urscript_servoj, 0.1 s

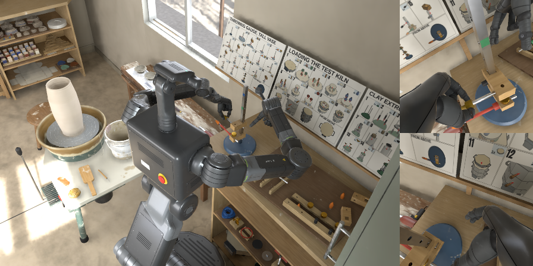R joints 74 31 -71 92 64 -72 77, 537 -42 197, -19 46 -87, 96 -12 -27, 94, tips 15 -8 124, 24 101 125, 7 101 125, -10 40 66, -22 40 59. L joints 51 43 -50 110 52 -72 44, 489 132 166, -5 -23 -97, -97 24 0, 4, tips 15 -34 124, 15 -61 125, 7 -45 63, -10 -43 56, -22 -42 51. Torso joints 379. Base. Camera -613 -739 1315, 54 51 -67, 69 -72 0
servoj([1.2993, 0.5366, -1.2473, 1.6040, 1.1241, -1.2515, 1.3479]) # right
rq_move(5) # right
set_thumb([0.015, -0.008, 0.124]) # right
set_index([0.024, 0.101, 0.125]) # right
set_middle([0.007, 0.101, 0.125]) # right
set_ring([-0.010, 0.040, 0.066]) # right
set_little([-0.022, 0.040, 0.059]) # right
servoj([0.8928, 0.7534, -0.8730, 1.9254, 0.9091, -1.2583, 0.7678]) # left
rq_move(245) # left
set_thumb([0.015, -0.034, 0.124]) # left
set_index([0.015, -0.061, 0.125]) # left
set_middle([0.007, -0.045, 0.063]) # left
set_ring([-0.010, -0.043, 0.056]) # left
set_little([-0.022, -0.042, 0.051]) # left
set_torso([0.379])
set_base([0.000, 0.000, 0.0000])

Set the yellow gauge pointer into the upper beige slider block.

rq_move(6) # right
set_thumb([0.015, -0.007, 0.124]) # right
set_index([0.024, 0.102, 0.125]) # right
set_middle([0.007, 0.102, 0.125]) # right
servoj([0.8942, 0.7444, -0.8765, 1.9269, 0.9009, -1.2632, 0.7759]) # left
rq_move(255) # left
set_thumb([0.016, -0.048, 0.120]) # left
set_index([0.018, -0.046, 0.120]) # left
